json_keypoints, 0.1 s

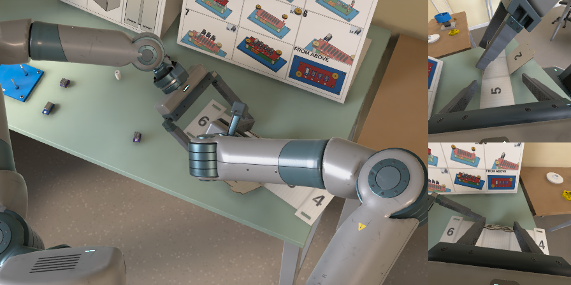R 583 79 69, 68 0 -74, 0 -100 -1, 80. L 547 156 24, 0 -77 -64, -100 0 0, 128. Base. Camera 53 -283 1284, 33 32 -89, 62 -79 -5
{"right": {"points": [502.3, 78.8, 157.5, 583.6, 129.3, 69.5, 583.4, 29.3, 68.8]}, "left": {"points": [546.5, 248.7, 100.4, 472.9, 156.0, 23.9, 620.9, 156.2, 24.5]}, "base": [0.0, 0.0, 0.000]}

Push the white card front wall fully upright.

{"right": {"points": [502.5, 78.9, 157.0, 583.7, 127.9, 68.8, 583.5, 30.5, 68.3]}, "left": {"points": [546.0, 244.0, 94.4, 472.4, 149.9, 19.6, 620.4, 150.1, 20.2]}}
